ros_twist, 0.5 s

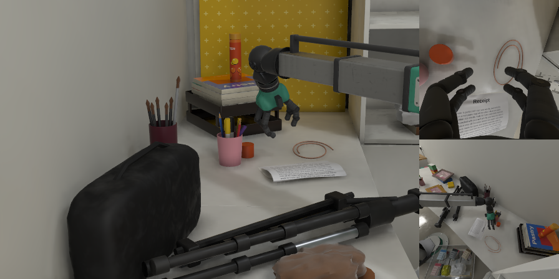R 572 -736 104, -19 -43 -88, -83 -40 38, 56, tips 19 -36 146, 18 36 147, -18 36 147, -18 -35 147. Camera 540 1089 592, 13 -95 -28, -99 -12 -3

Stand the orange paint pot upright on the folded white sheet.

twist: {linear: {x: 0.048, y: -0.044, z: -0.031}, angular: {x: 0.23, y: -0.25, z: -0.59}}
gripper: {position: 0.056}
thumb: {thumb_x: 0.000, thumb_y: 0.000, thumb_z: 0.000}
index: {index_x: 0.000, index_y: 0.000, index_z: 0.000}
middle: {middle_x: 0.000, middle_y: 0.000, middle_z: 0.000}
ring: {ring_x: 0.000, ring_y: 0.000, ring_z: 0.000}
